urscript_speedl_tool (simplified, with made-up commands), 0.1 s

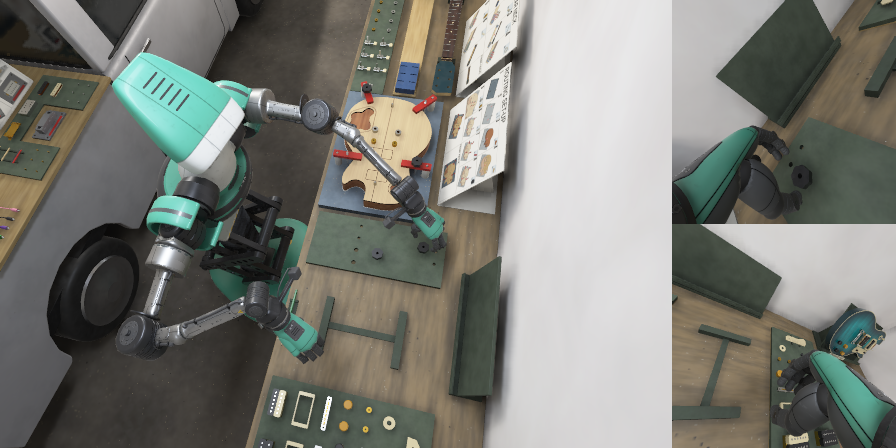R -154 1096 200, 0 100 1, 79 1 -62, 28, tips 15 25 124, 21 68 125, 4 69 125, -12 69 122, -27 71 109. L 183 1236 520, 0 100 1, -78 -1 63, 53, tips 16 -13 124, 23 -80 126, 6 -81 125, -10 -40 66, -21 -39 60. Base. Camera 1303, -7 90 43, 100 8 0

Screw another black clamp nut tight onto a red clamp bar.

right: speedl(in_tool([0.000, 0.000, 0.000, 0.00, 0.00, 0.00]), a=5)
right: rq_move(180)
right: set_thumb([0.000, 0.000, 0.000])
right: set_index([0.000, 0.000, 0.000])
right: set_middle([0.000, 0.000, 0.000])
right: set_ring([0.000, 0.000, 0.000])
right: set_little([0.000, 0.000, 0.000])
left: speedl(in_tool([-0.001, 0.000, 0.005, 0.00, 0.00, 0.00]), a=5)
left: rq_move(115)
left: set_thumb([0.000, 0.000, 0.000])
left: set_index([0.000, 0.000, 0.000])
left: set_middle([0.000, 0.000, 0.000])
left: set_ring([0.000, 0.000, 0.000])
left: set_little([0.000, 0.000, 0.000])
set_base([0.000, 0.000, 0.00])
